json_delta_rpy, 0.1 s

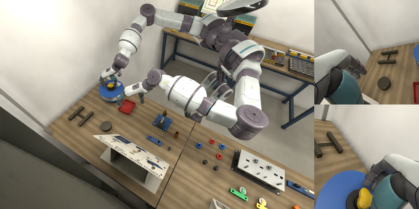R 862 -183 135, -1 -2 -100, 93 -36 0, 54, tips 21 21 153, 34 96 155, 9 96 154. L 762 155 287, 13 -2 -99, -98 17 -13, 111, tips 21 8 153, 30 -124 155, 5 -124 155. Base. Camera 848 703 1000, -26 -54 -80, -93 35 6

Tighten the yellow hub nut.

{"right": {"position": {"x": 0.3, "y": 0.9, "z": 0.7}, "rotation": {"roll": 0.1, "pitch": -0.3, "yaw": 7.3}, "grip": 0.31, "thumb": {"thumb_x": 0.1, "thumb_y": 3.5, "thumb_z": 0.0}, "index": {"index_x": 0.0, "index_y": -4.0, "index_z": 0.0}, "middle": {"middle_x": 0.0, "middle_y": -3.0, "middle_z": 0.0}}, "left": {"grip": 0.94}}
